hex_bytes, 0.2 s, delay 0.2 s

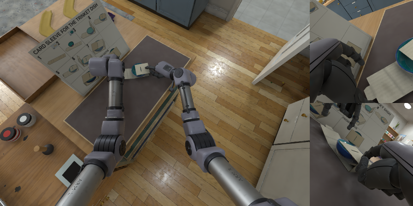R 2 707 458, -38 88 30, -69 -48 54, 0, tips 33 78 94, 27 111 121, 5 40 64, -11 38 59, -27 36 54. L -207 652 456, 4 100 8, 10 7 -99, 50, tips 15 -2 125, 24 -90 126, 5 -43 74, -11 -40 66, -27 -38 60. Base. Camera 727, 0 93 36, 100 0 0

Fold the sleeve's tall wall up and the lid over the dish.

800800800800800800FFF8008008008007F37FD8008008008008008008008008007BD7FB82288983C99EB9F8057A57CE8008547C8800800800800800800800800800800800800
